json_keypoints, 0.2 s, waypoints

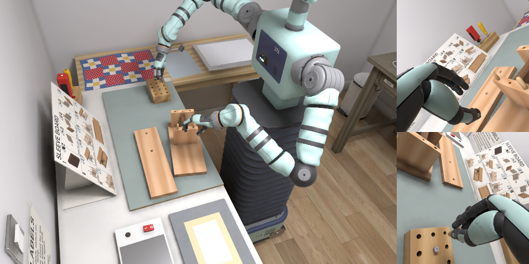R 417 -341 1005, 0 0 -100, 71 70 0, 0, tips 13 34 104, 20 46 105, 5 45 105. L 408 80 1042, 26 -25 -93, -83 44 -35, 36, tips 13 -15 105, 18 -64 106, 4 -64 105. Base. Camera 721 860 1867, -28 -65 -70, -93 35 5
{"right": {"points": [417.3, -341.0, 1125.2, 410.3, -348.3, 1005.2, 424.5, -334.3, 1005.2], "thumb": [13.1, 34.1, 104.2], "index": [20.0, 45.7, 105.3], "middle": [4.9, 44.9, 105.1]}, "left": {"points": [376.8, 110.6, 1154.1, 384.8, 92.6, 1032.4, 431.1, 67.8, 1052.1], "thumb": [12.8, -15.0, 104.7], "index": [18.1, -63.6, 105.6], "middle": [3.6, -63.8, 105.4]}, "base": [0.0, 0.0, 0.000]}

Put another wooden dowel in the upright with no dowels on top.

{"right": {"points": [416.4, -301.3, 1135.3, 409.2, -308.1, 1015.3, 423.4, -294.0, 1015.3], "thumb": [13.1, 39.5, 102.3], "index": [19.4, 43.3, 104.4], "middle": [5.5, 42.3, 103.9]}, "left": {"points": [376.7, 110.6, 1153.8, 384.6, 92.6, 1032.1, 431.2, 67.6, 1051.9], "thumb": [12.5, -14.3, 104.8], "index": [18.1, -63.5, 105.6], "middle": [3.4, -64.4, 105.7]}, "base": [0.0, 0.2, -0.001]}
